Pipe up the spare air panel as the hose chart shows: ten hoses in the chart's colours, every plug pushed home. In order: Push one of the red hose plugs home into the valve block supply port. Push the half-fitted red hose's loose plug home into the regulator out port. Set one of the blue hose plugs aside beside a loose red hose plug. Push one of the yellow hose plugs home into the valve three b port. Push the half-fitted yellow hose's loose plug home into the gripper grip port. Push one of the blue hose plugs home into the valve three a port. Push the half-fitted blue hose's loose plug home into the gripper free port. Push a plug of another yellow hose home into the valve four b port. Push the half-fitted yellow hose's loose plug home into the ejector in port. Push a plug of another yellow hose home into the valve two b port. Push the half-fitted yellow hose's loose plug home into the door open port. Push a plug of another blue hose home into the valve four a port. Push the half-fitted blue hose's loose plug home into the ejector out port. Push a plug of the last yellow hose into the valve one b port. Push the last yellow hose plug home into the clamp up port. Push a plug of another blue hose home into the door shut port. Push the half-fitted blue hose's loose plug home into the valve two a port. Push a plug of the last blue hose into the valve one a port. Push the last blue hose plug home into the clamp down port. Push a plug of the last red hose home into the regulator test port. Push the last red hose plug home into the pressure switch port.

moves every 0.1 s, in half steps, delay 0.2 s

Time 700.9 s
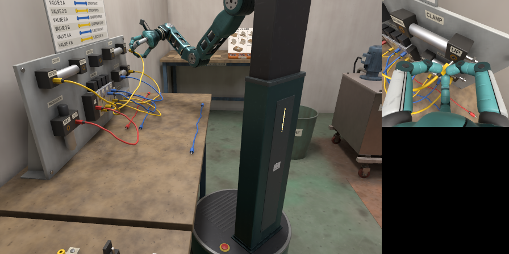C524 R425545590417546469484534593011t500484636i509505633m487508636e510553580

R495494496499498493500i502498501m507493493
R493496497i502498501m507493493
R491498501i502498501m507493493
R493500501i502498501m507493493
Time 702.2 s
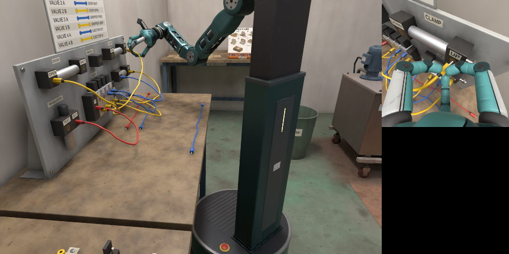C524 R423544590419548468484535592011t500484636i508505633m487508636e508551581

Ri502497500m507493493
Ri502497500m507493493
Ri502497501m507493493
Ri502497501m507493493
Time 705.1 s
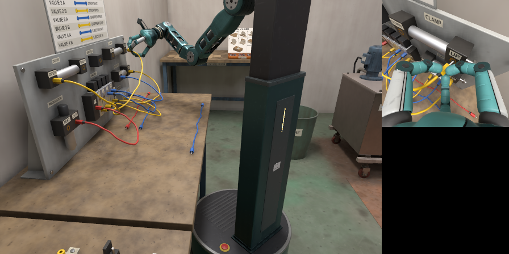C524 R423544590419548468484535592011t500484636i508505633m487508636e508551581

Ri502497501m507493493
Ri502497501m507493493
Ri502497501m507493493
Ri502497501m507493493
Ri502497501m507493493
Ri502497501m507493493
Ri502497501m507493493
Ri502497501m507493493
R498500499i502497501m507493493
R496502498i502497501m507493493
R494502498i502497501m507493493
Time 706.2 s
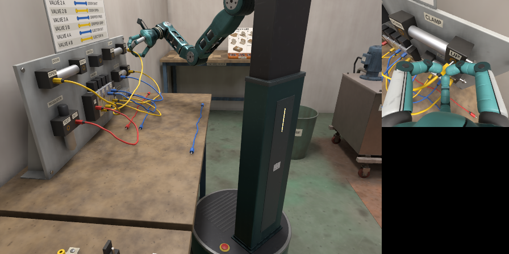C524 R423544590419548468484535592011t500484636i509505633m487508636e508551581

Ri502497501m507493493
Ri502497501m507493493
Ri502497501m507493493
Ri502497501m507493493
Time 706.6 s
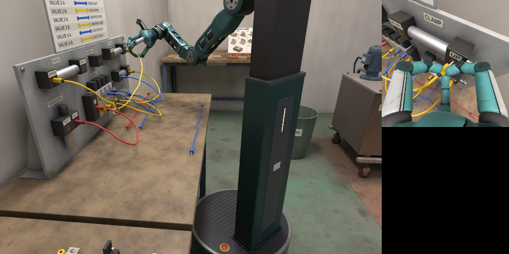C524 R423545590419548468484536592011t500484636i509505633m486508636e507551580

Ri502497501m507493493
Ri502497501m507493493
Ri502497501m507493493
Ri502497501m507493493
Ri502497501m507493493
Ri502497501m507493493
Ri502497501m507493493
Ri502497501m507493493
Ri502497501m507493493
Ri502497501m507493493
Ri502497501m507493493
Ri502497501m507493493
Ri502497501m507493493
Ri502497501m507493493
Ri502497501m507493493
Ri502497501m507493493
Ri502497501m507493493
Ri502497501m507493493
Ri502497501m507493493
Ri502497501m507493493
Ri502497501m507493493
Ri502497501m507493493
Ri502497501m507493493
Ri502497501m507493493
R500502500i502497501m507493493
R499504502i502497501m507493493
Ri502496501m507493493
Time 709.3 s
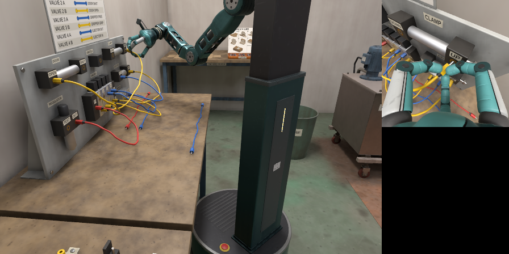C524 R423545590419548468484535592011t500484636i509505633m486508636e507551580

Ri502496501m507493493
R500500500i502497501m507493493
Ri502497501m507493493
Ri502496501m507493493
Ri502496501m507493493
Ri502496501m507493493
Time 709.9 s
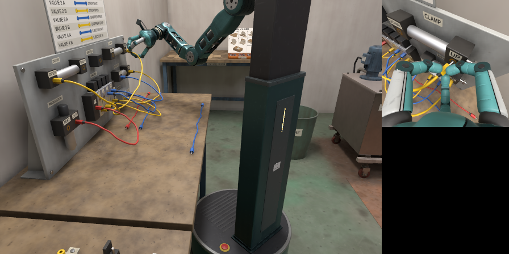C524 R423545590419548468484535592011t500484636i509505633m486508636e507551580

Ri502496501m507493493
Ri502496501m507493493
R500502500i502496501m507493493
R498502499i502496501m507493493
R498502499i502497501m507493493
R498502499i502497502m507493493
Ri502497502m507493493
Ri502497502m507493493
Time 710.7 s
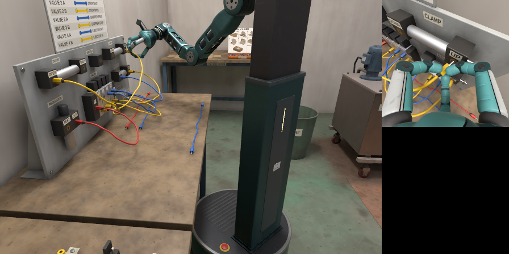C524 R422545590419548468484535592011t500484636i508505633m486508636e507551580

Ri502497502m507493493
Ri502497502m507493493
Ri502497502m507493493
Ri502497502m507493493
Ri502497502m507493493
Ri502497502m507493493
Rt500505497i502497502m507493493
R496502500i502497502m507493493
Ri502497502m507493493
R497498503i503497502m507493493
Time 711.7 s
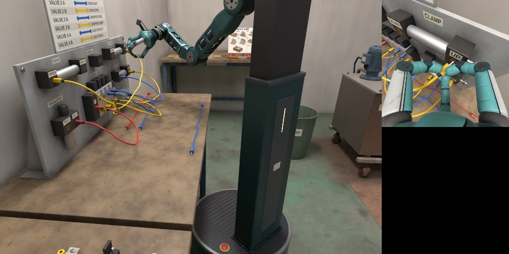C524 R422546590419548468484535592011t500484636i508505632m487508636e507551580

R498494506502502501500i503497502m507493493
R497492507501504503500t500506496i503497502m507493493
R496492509500504504500i502497501m508492492
R497490512500504504500t500507495i500496499m509492491
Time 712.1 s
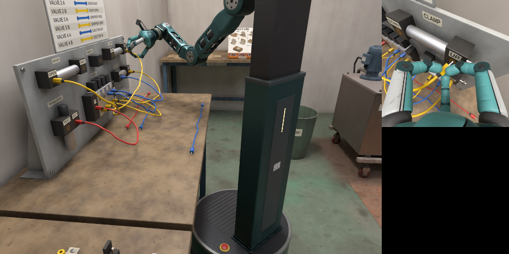C524 R422545590419548468485535592011t500484636i508505633m487508636e507551580

R496490514500504504500t500507496i495497496m510491491
R496492509500504504500t500506496m510491491
R496496505500504504500m509491491
R495500502m509491491
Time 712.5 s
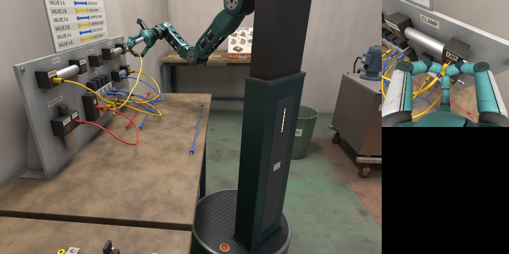C524 R422544591417546470486534593010t500484636i507504632m487508636e508551581

Rm509491491
Rm509491491
Ri501501501m509491491
Rm509491491
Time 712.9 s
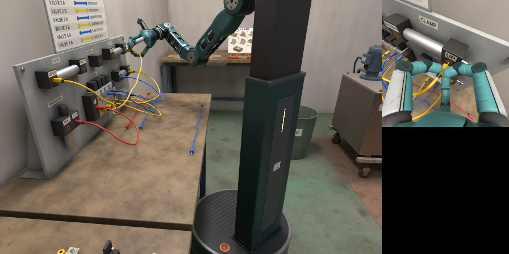C524 R422544591415545471487534593007t500484636i504502630m487508636e508552580

Rm509491491
Ri499500500m509491492
Rm509491492
Rm509491492
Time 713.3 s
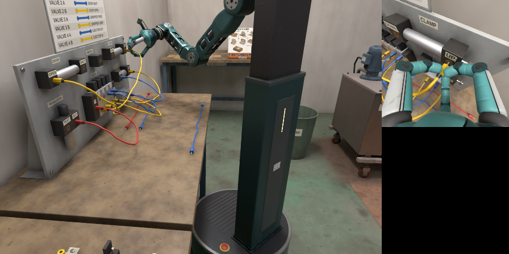C524 R422544591415545471487534593008t500484636i504503630m487508636e508552580

R496498505i501500501m509491492
R493498506m509491491
R491496505m509491491
R491496507m508491492
R489498506i500500499m508491492
R489498506m508491492
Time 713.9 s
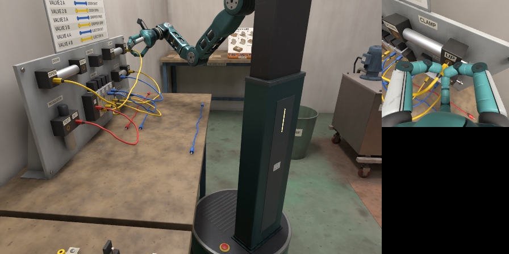C524 R422544592415545471487534593008t500484636i505503631m487508636e508551580

R489498506t500508496i499499499m509491492
R490498504t500507497m509491492
Rm509491492
R491498505i500500501m508491493
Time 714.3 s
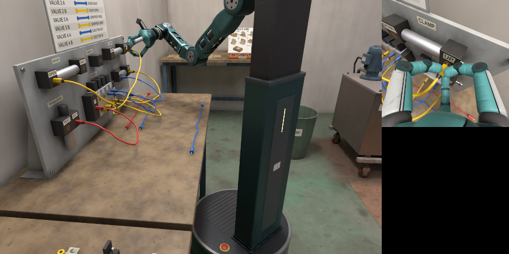C524 R421544592416545471487534593008t500484636i505503630m487508635e508551581

Rm508491493
Rm508491492
Rt500507496m508491492
Rm508491493
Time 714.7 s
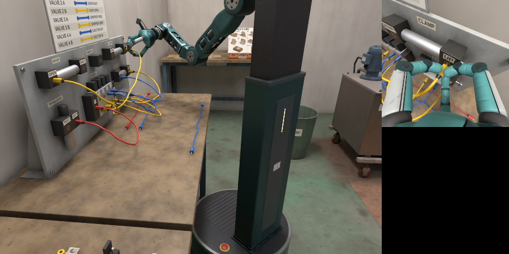C524 R421544592416545471487534593008t500484637i504503631m487508636e507550581

Rm508491493
Rm508491493
Ri500500499m508491493
Rm508491493
R491496505m508491493
R491496507i499500500m508491492
R489496506m508491493
Rm508491493
Ri501501501m508490493
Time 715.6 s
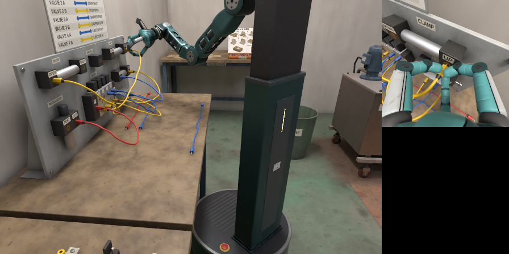C524 R420543592416545471487534593008t500484636i504502630m487508636e507550581

R491498505m508490493
Rm507490493
Rm507490493
Rm507490493
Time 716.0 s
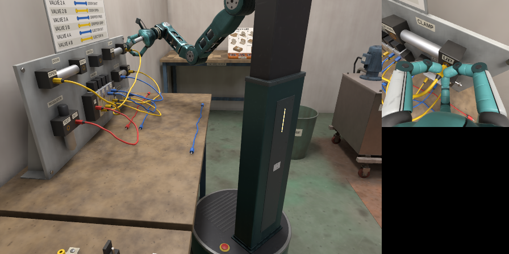C524 R420543592415545471487534593008t500484636i504502630m487508636e507550581

Rm507490493
Rm507490493
Rt500506496m507493494
R494498504t500503498i501500500m503496497
R495498502t500499500m500500501
R497500501m499501500
R497500501500502500500t500498500i502501501m498501500
Rt500498500i503502501m498501499
R501498498t500498500
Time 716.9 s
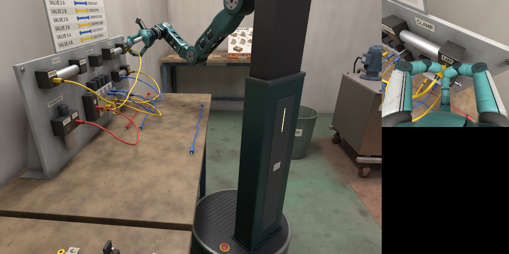C524 R420543592415545472487534593009t500483637i504502629m486508636e507550581

Ri503502501m500500499
R500500500t500500499m501500500
Rt500501500
hold
hold
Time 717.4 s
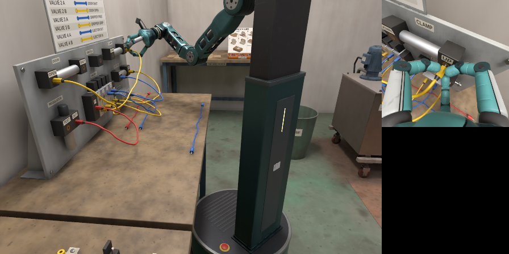C524 R420543593415545472488534593014t500481636i508504631m485509636e507551580

Ri499500500
R503500499
R507500499500502504500
R512500496502504510500
R518502494504504512500i505503503
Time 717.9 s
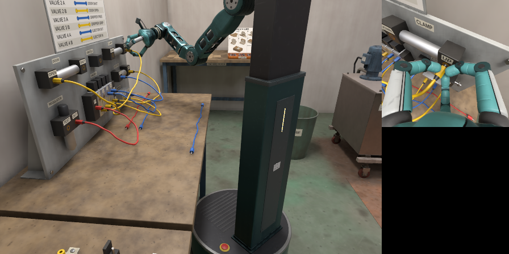C524 R420543592415545472488534593013t500482637i508504631m485509636e507551580

R518504492502506516500i507504504m499500500
R516504492503506514500i507504505m499500501
R512504492502504510500
hold
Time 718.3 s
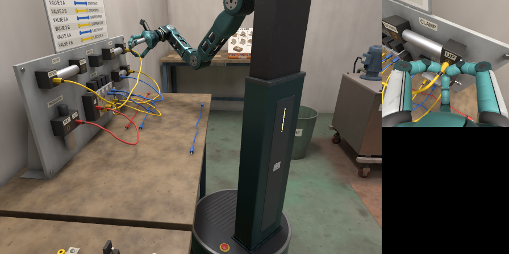C524 R423543592410537476488531594016t500482637i511506633m485509636e512556577

R501502498499500502500i502501501
hold
hold
Rt500502500i499500501m501499500
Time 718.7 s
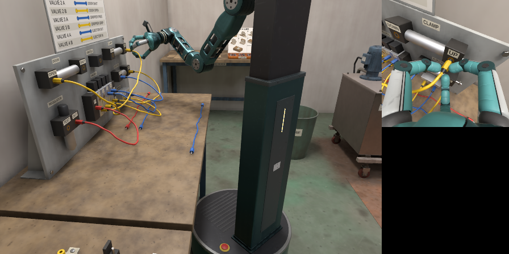C524 R425544591408533478489530595019t500482637i515509636m484509637e515559575

Rt500505500i496498500m505497500
Rt500505500
Rt500503498i496498497m504498497
Rt500508494i489493492m511494491
Rt500512491i484491487m516491486
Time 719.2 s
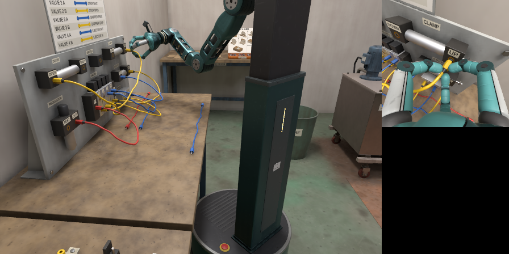C524 R425544590408533478488530595013t500486637i513508636m488507637e515559575

R499498502t500511493i487493491m514492489
R497498503t500507497i497498499m509495494
R491496505t500504498i501501502m506496496
R485496505t500504498i502501502m506497497
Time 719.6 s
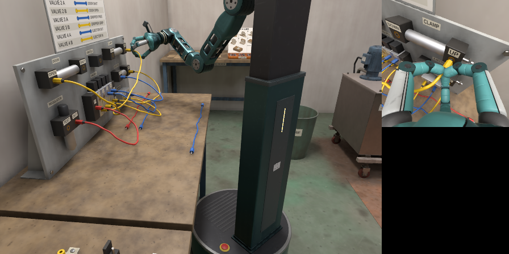C524 R425544590408533478488530595002t500488635i504502630m490506635e515559575

R478498506t500503499i502501503m505497498
R474500506t500502499i503502503m504498498
R472500506t500502500i503502503m503498499
R470500505
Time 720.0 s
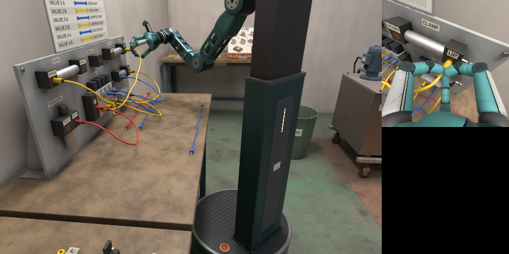C524 R424543591408533478488530595004t500488635i505503631m489506636e514558576

R468502504t500503500i501500502m505497499
R474500504t500503499i500500501m505497498
hold
R474498506
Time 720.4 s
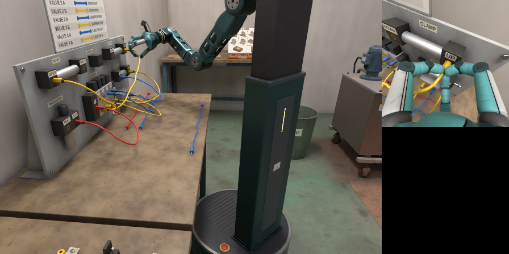C524 R422543591408533478488530595006t500487635i507504632m488507635e512557576

R475498507
R475496507
R475496509
R476496510
R476496510
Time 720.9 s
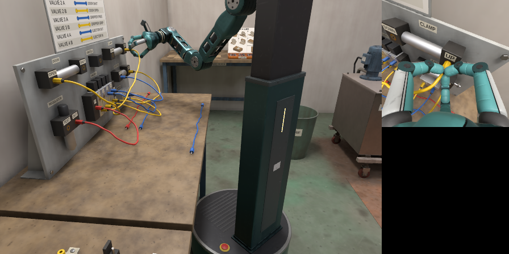C524 R422543592409534477488530594006t500487635i506503632m488507635e512556577

R484496508
R491498505
R495498502
hold
hold
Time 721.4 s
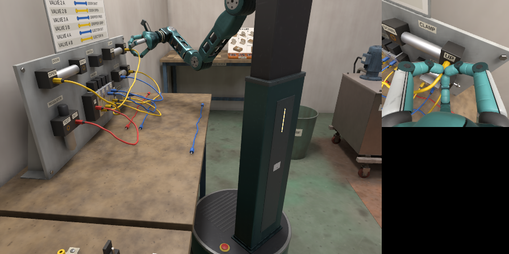C524 R422543592408534478488530595007t500487636i506504633m488507636e512556577

R497498503t500503499m504498498
R499500502t500501500m501499500
R502500501t500499500m499500500
R504500502t500498500i502501500m498501500
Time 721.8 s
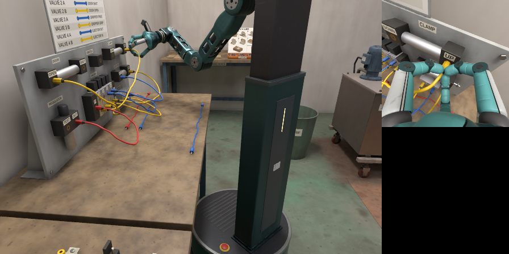C524 R423543592408533478488530595007t500487636i507504634m488507637e513557576

R509500499t500497499m498501499
R514500497t500495500i506503501m496502500
R512500498t500491500i511507502m492505500
R506498500i511507502m493504500
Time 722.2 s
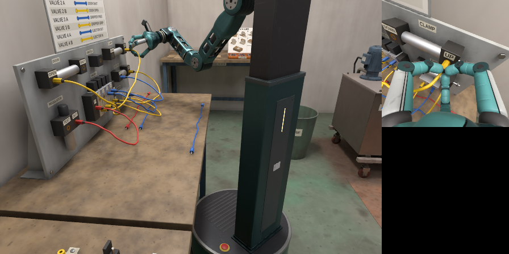C524 R423543592408533478488530595010t500485636i508505634m486508637e513557576

R506496502
R507494505t500498500
R510494506i502501501
R513492505
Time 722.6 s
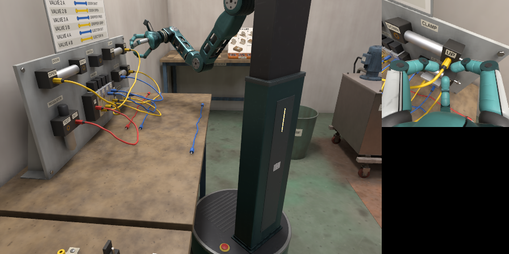C524 R426542592408533478488530595029t500477636i519511636m479512636e515558576

R513490505
R515490506
R516490509
R516490509
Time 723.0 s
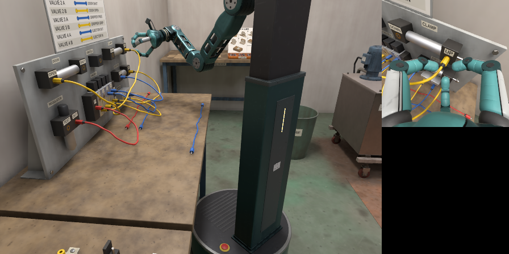C524 R428541593408533478488530595032t500476636i520512636m479512636e515558577

R516488509
R516488509
R512490507
R510494506
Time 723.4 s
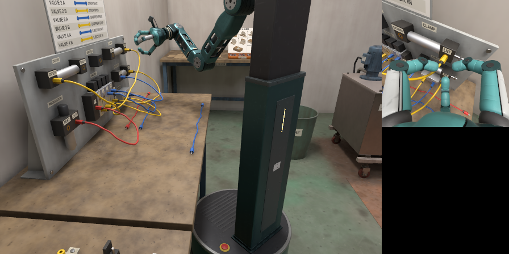C524 R432539595408533478488530595032t500476636i520512636m479512636e517557578

R507496505
R506496502
hold
hold
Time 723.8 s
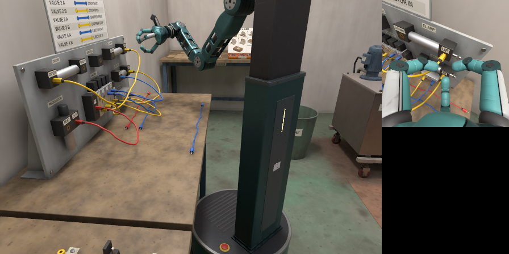C524 R434537597408533478488530595032t500476636i520512636m479512636e517557580

hold
R500496500
R499486502e500486500
R499472502e500470500
R500458500e500460500
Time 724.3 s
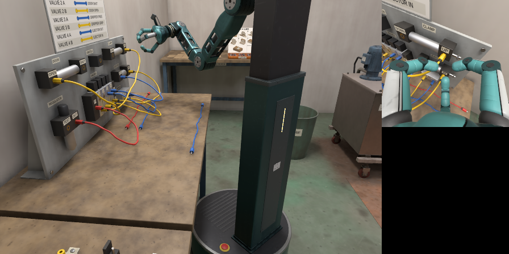C524 R434536597408533478488530595032t500476636i520512636m479512636e518557580

R501450498e497456503
R501450498e497456503
R500456500e499458502
R499460502e500460500
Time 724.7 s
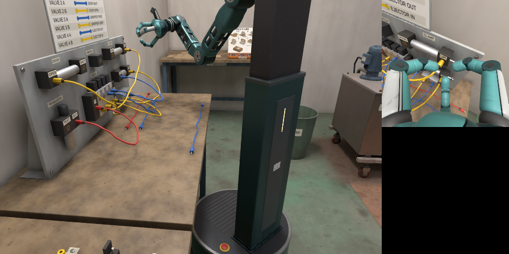C524 R434528597408533478488530595032t500476636i520512636m479512636e517549580

R500462500e500460500
R500460500e500460500
R500462500e500460500
R500460500e500460500
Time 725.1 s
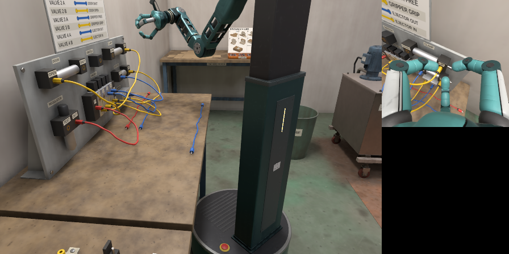C524 R434518597408533478488530595032t500476636i520512636m479512636e517540581

R500460500e501460498
R500464500e501460498
R500476500e502468494
hold
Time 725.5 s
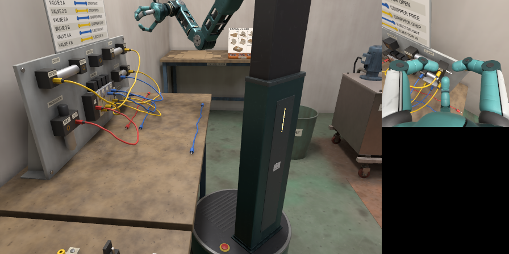C524 R434510597408533478488530595032t500476636i520512636m479512636e517531581

hold
hold
hold
hold
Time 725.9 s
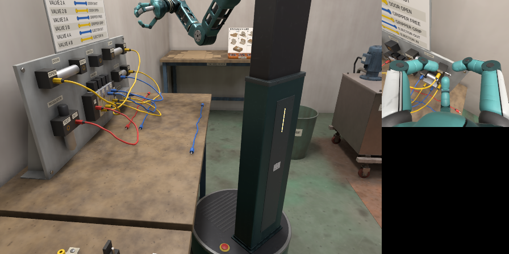C524 R434507597408533478488530595032t500476636i520512636m479512636e518527580

R496510488504498502500
R494522472508496501500
R492540451514492504500
R491552433519490506500
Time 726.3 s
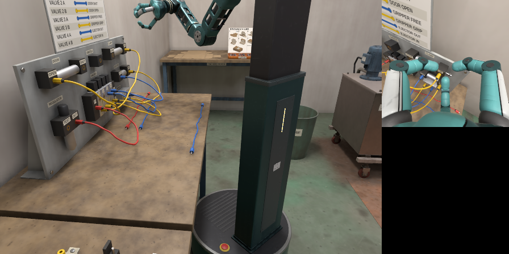C524 R434508595408533478487528595032t500476636i520512636m479512636e518527579

R494558422522488505500
R498560417522486505500
R503558415521484507500
R506558412521484507500
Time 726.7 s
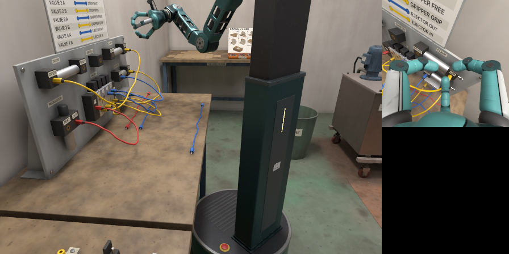C524 R432520580409533476479514597032t500476636i520512636m479512636e519534570

R511556411522482505500
R515554413520480504500
R519552413520480504500
R523552412520480504500
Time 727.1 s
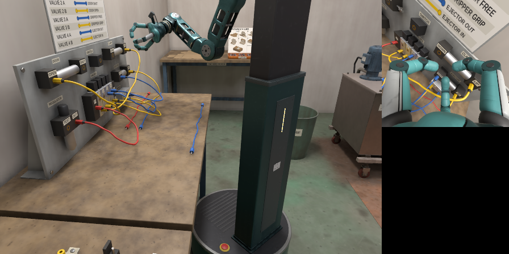C524 R434532561411533470467497594032t500476636i520512636m479512636e524540557

R527552414520478504500
R529550415518476503500
R532548414518474503500
R533548416516474502500
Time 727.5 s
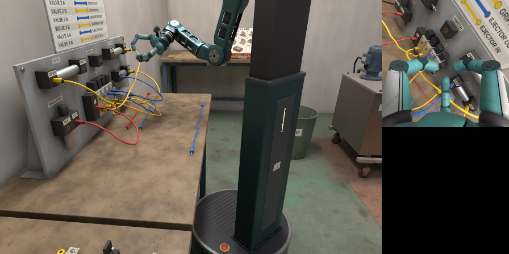C524 R440544541415535461453481586032t500476636i520512636m479512636e531544547

R536550418516472502500
R538552418517470501500
R537554420516470498500
R539554423514470497500
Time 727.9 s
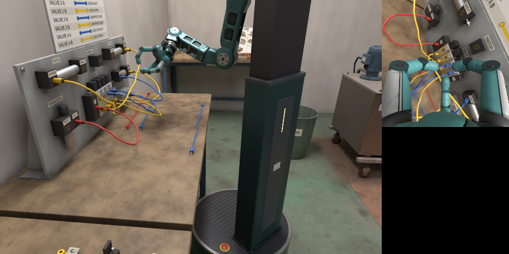C524 R448555522423539450437469572032t500476636i520512636m479512636e538546540

R542552424514470497500
R545550428514470497500
R548550431514468497500
R551550435515468495500
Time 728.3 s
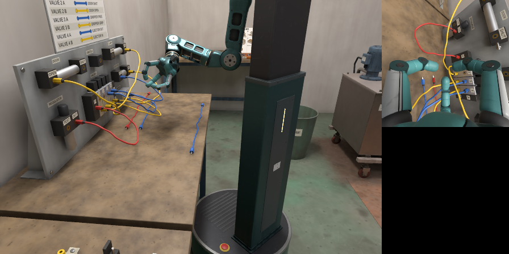C524 R457567505436546439423463552032t500476636i520512636m479512636e543547536

R552548437513468495500
R553548440513468495500
R554548442516470494500
R557548446516470494500
